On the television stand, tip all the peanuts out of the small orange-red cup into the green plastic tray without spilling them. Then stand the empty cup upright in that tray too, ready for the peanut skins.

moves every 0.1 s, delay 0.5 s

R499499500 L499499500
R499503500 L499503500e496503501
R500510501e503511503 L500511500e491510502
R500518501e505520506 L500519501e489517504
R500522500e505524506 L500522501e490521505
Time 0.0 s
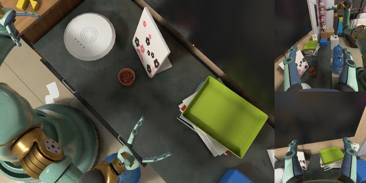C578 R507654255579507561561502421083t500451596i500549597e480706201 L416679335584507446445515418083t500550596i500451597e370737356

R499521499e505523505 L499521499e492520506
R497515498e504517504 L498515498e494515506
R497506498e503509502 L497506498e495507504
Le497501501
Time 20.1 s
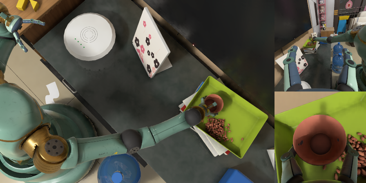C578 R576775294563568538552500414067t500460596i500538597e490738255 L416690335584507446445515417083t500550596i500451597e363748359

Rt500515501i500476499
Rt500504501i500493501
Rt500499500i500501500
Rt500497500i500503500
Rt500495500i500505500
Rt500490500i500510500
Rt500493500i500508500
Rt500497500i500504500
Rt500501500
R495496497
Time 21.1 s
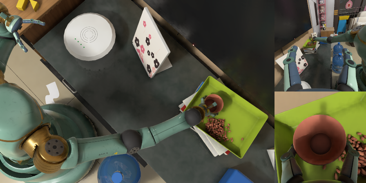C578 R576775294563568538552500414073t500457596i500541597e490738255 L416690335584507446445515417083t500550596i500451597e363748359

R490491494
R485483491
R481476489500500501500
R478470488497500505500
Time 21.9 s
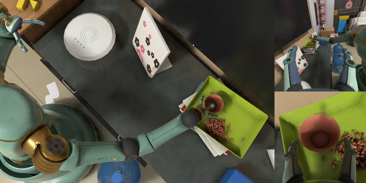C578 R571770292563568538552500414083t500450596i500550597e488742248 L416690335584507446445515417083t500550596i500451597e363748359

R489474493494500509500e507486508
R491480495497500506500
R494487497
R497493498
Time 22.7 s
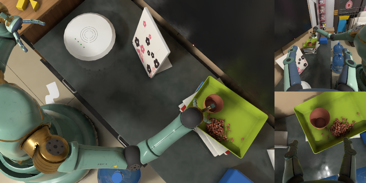C578 R558747284543587526551500414083t500450596i500550597e492735241 L416690335584507446445515417083t500550596i500451597e363748359

hold
R499499500
hold
hold
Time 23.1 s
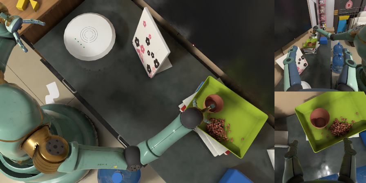C578 R558746284543587526551500414083t500450596i500550597e492735240 L416690335584507446445515417083t500550596i500451597e363748359

hold
hold
hold
hold
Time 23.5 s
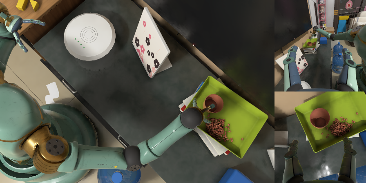C578 R558746284543587526551500414083t500450596i500550597e492735240 L416690335584507446445515417083t500550596i500451597e363748359

done
